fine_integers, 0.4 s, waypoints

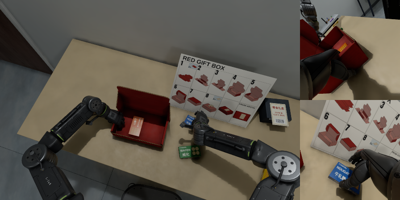R 560 -106 54, 8 19 -98, 94 -33 2, 62, tips 13 2 105, 18 76 106, 4 76 106, -10 77 102, -23 78 90. L 473 271 14, -1 0 -100, 10 99 0, 3, tips 13 -32 104, 18 -48 104, 3 -48 103, -10 -48 102, -23 -48 92. Base. Camera 220 43 1027, 38 8 -92, 21 -98 0
56024,-10593,5395,-24600,-17543,-2731,6156,1253,226,10466,1814,7642,10573,350,7641,10552,-1046,7702,10246,-2284,7847,9011,47333,27056,1383,-1635,-31319,-39,343,1316,-3189,10381,1756,-4793,10379,285,-4791,10341,-1044,-4754,10248,-2276,-4756,9205,0,0,0

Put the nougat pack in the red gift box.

56007,-10589,4853,-24574,-17548,-2766,6877,1253,-174,10466,1714,8042,10573,350,8041,10553,-1046,8102,10246,-2284,8147,8911,47321,27052,1394,-1614,-31318,-31,0,1817,-6091,8881,1658,-3004,9472,369,-4037,9959,-1044,-4554,10148,-2270,-4740,9203,0,5,2
